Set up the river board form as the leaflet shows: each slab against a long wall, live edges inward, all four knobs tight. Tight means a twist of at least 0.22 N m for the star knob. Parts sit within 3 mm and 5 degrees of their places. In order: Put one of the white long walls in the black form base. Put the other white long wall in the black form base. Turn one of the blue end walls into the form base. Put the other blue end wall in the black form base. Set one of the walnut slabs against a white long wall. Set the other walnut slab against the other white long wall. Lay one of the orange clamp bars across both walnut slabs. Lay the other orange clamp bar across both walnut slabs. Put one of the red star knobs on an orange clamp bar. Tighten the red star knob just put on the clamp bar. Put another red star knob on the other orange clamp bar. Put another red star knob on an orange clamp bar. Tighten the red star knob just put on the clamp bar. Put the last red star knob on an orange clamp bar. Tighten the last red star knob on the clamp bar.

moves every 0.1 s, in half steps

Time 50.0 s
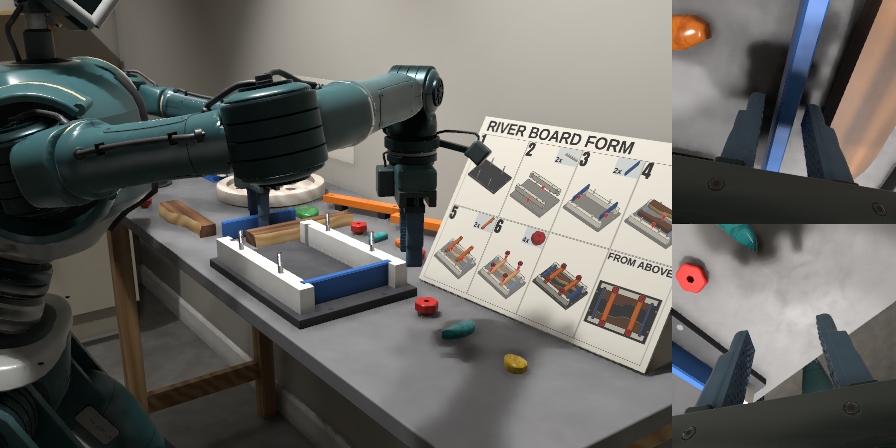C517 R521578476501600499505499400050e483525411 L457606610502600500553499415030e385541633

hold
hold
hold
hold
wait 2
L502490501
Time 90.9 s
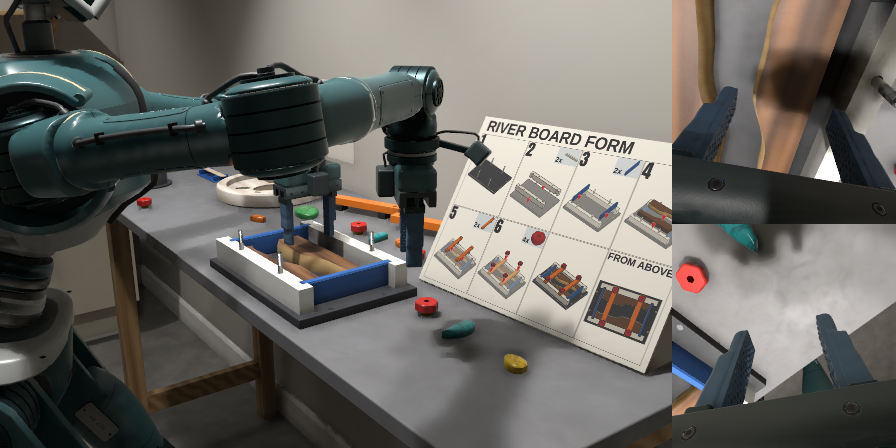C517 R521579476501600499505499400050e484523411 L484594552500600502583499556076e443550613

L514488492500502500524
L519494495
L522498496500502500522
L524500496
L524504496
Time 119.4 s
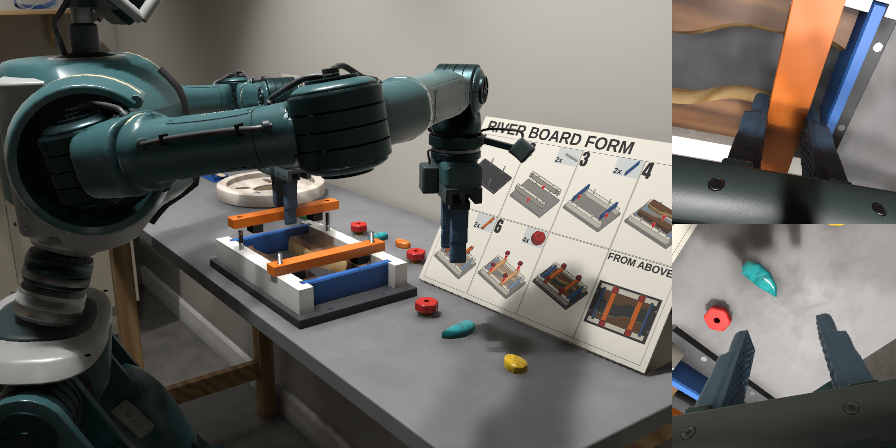C517 R536579479501600499505499400050e498524414 L472588555498600500447499585024e446543625

L501506496
L499508498
L500508500
L500508500
L500508500
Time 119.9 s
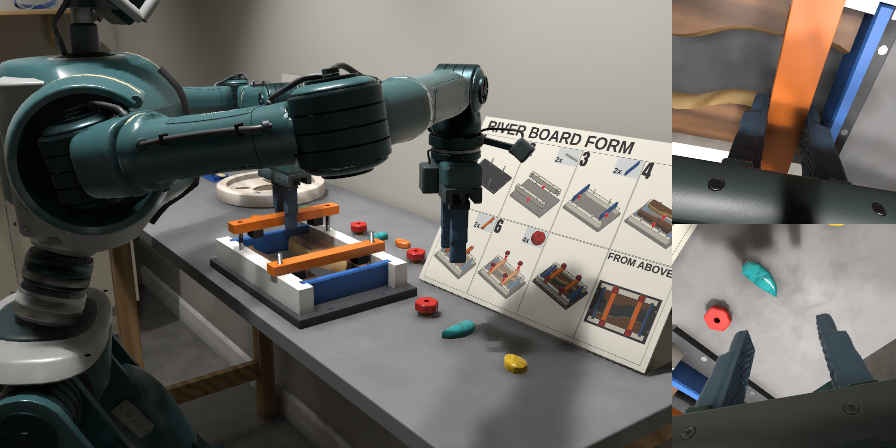C517 R536579479501600499505499400050e498524414 L472590555498600500447499585024e446544625

L500506500
L501506502
L501506502
L501508502
L500508500
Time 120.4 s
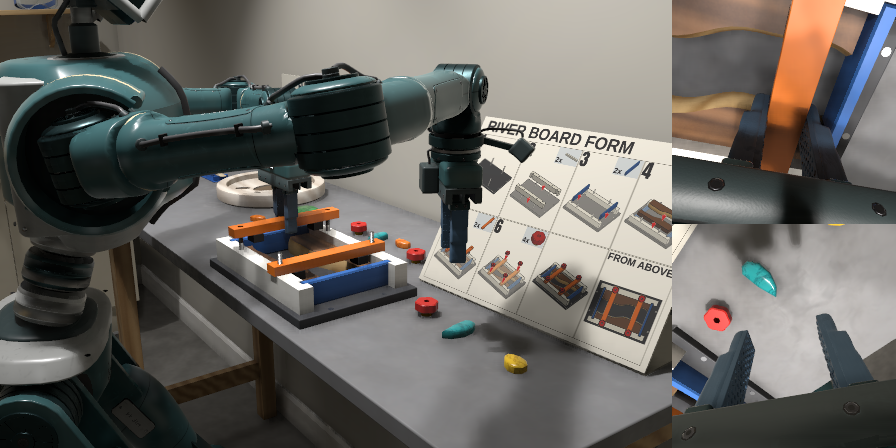C517 R536579479501600499505499400050e498524414 L472592555498600500447499585024e446545625

L500508500
L500508500
L500508500
L502508499
L502508499
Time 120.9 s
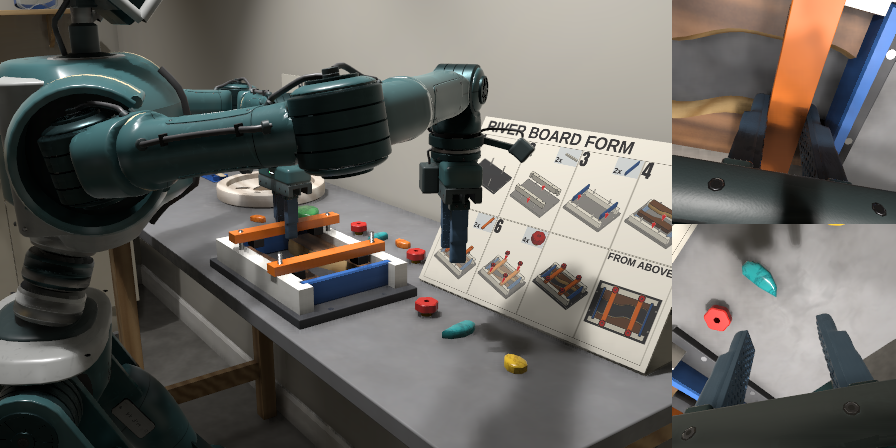C517 R536578479501600499505499400050e498524414 L472594555498600500447499585024e446546625

L502508499
L502508499
L501508502
L501508502
L501510502
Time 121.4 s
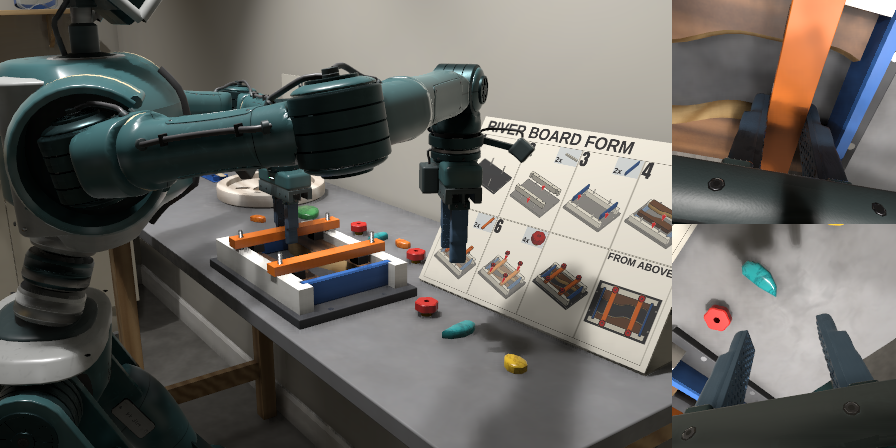C517 R536578479501600499505499400050e498524414 L472597555498600500447499585024e446547625

L500510500
L502508499
L502508499
L502508499
L500500500
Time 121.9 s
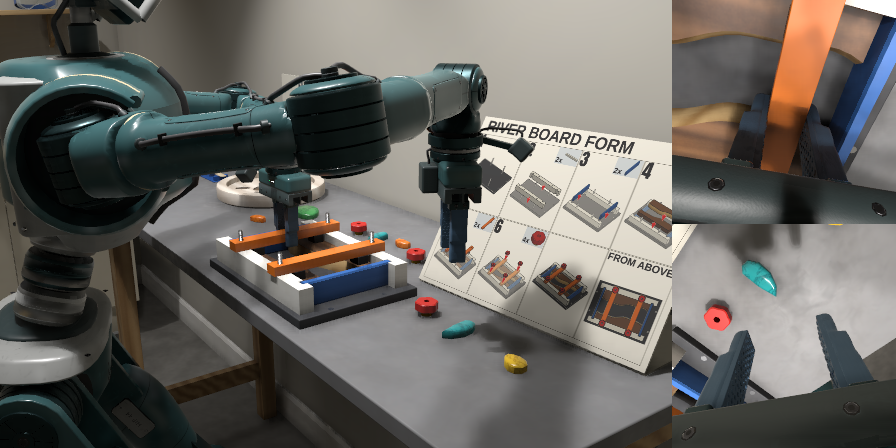C517 R536578479501600499505499400050e498524414 L472598555498600500447499585024e445548625

hold
hold
hold
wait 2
L502500499500500500516
hold
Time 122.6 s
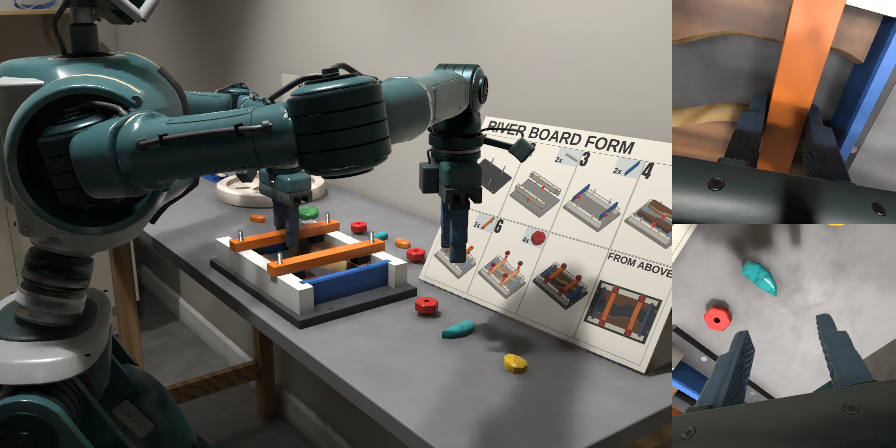C517 R536578479501600499505499400050e498524414 L472598555498600500447499585032e446548625

hold
hold
hold
hold
L498490501
L498476501
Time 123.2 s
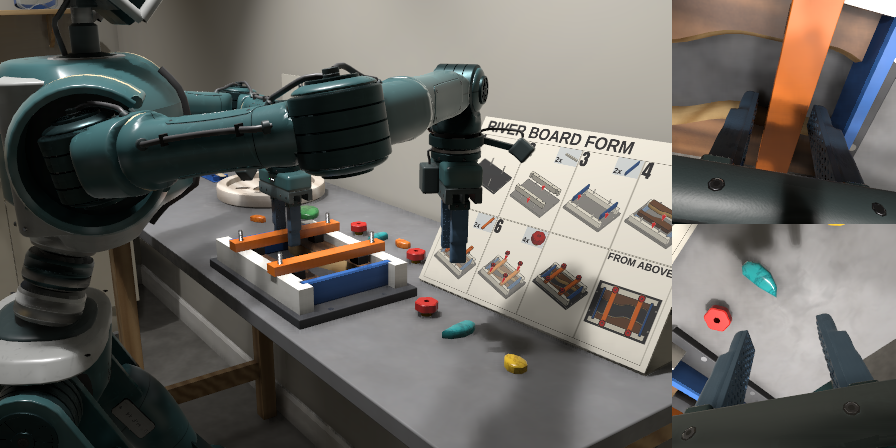C517 R536579479501600499505499400050e498524414 L472596555498600500447499585040e446548625

L498458501
L501444502500502500500
L513440519
L529448540501502502504
L538472556
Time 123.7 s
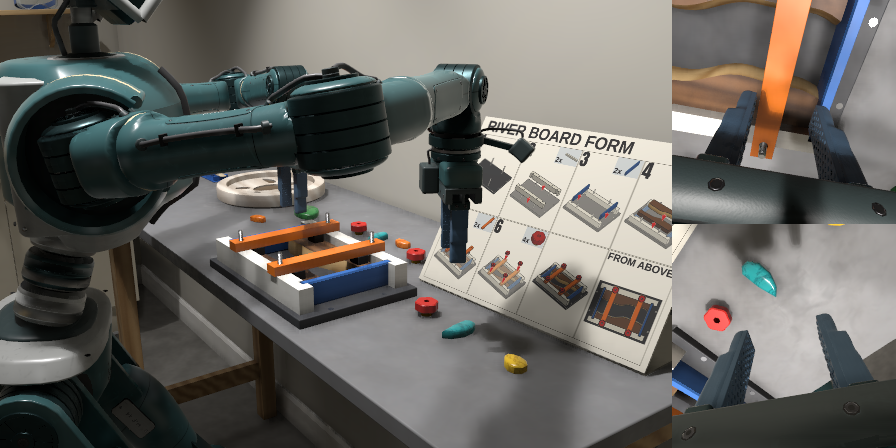C517 R536579479501600499505499400050e498524414 L476582561498600500448499585044e444541627

L543494567500502500500
L546502571
L548502572502502499500
L547502574502502499500
L546502573502502499505
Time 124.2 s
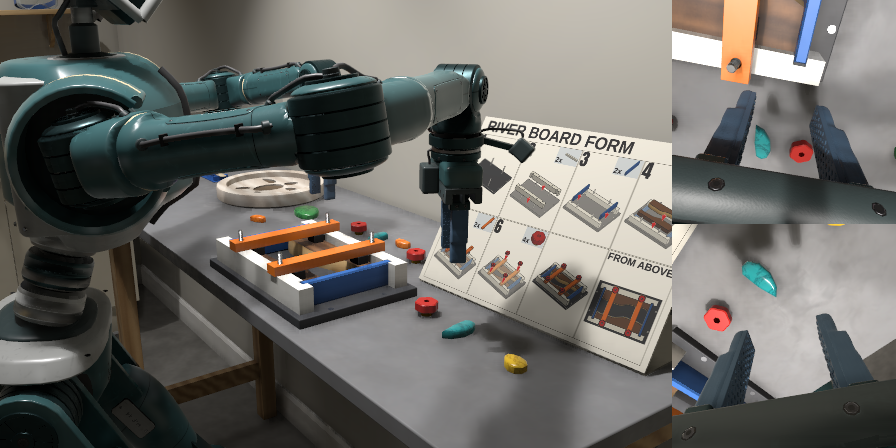C517 R536579479501600499505499400050e498524414 L489583581498600500449499586044e436541630

L546502571
L547504566
L547508568499502498497e500494500
L545512569
L539530560502502499500
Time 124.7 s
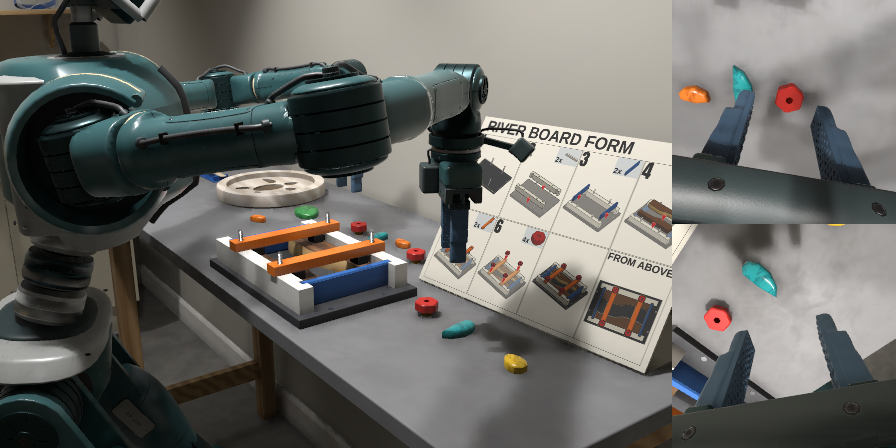C517 R536578479501600499505499400050e498524414 L502585600498600500451499587046e435541631

L531550546
L520560528
L507558512499502498500
L501544504
L500528500
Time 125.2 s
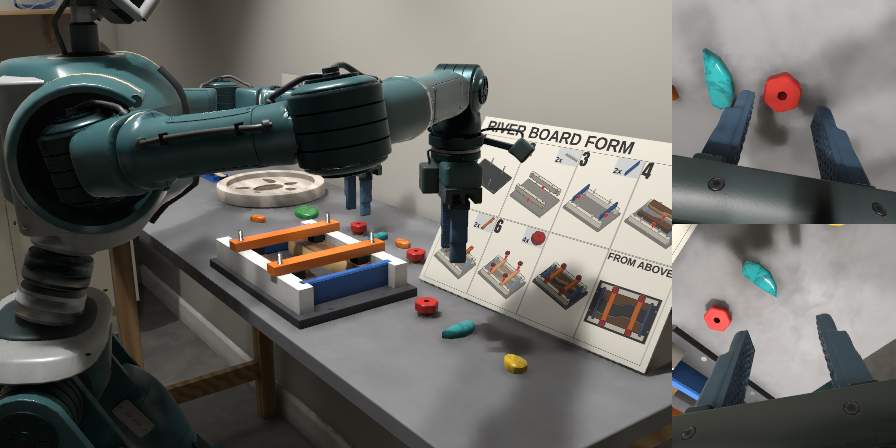C517 R536579479501600499505499400050e498524414 L505599605498600500452499588046e436545630

L499514498
hold
hold
hold
L502504499
L503510497
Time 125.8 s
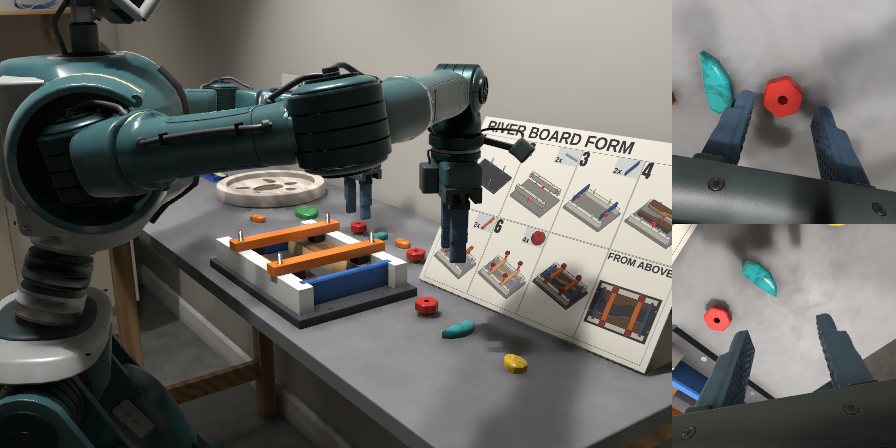C517 R536579479501600499505499400050e498524414 L505600605499600500452499588046e436546630

L501516498
L500516500
L501518502
L500518500
L500518500
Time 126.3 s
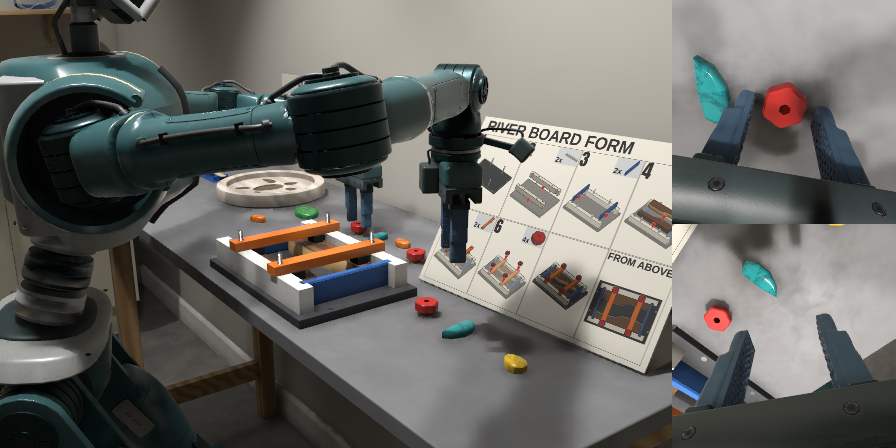C517 R536579479501600499505499400050e498524414 L506605605498600500452499588046e436548630

L500518500
L500516500
L502512499
hold
hold
